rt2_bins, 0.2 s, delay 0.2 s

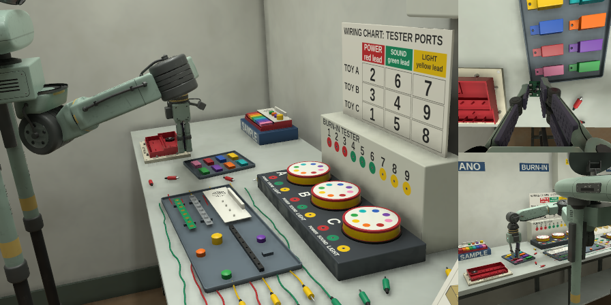R 592 228 66, -1 -1 -100, 2 -100 1, 19. Base. Camera 420 -1267 522, 20 93 -31, 97 -24 -9

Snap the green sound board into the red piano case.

0 123 171 128 129 128 126 232 128 128 128
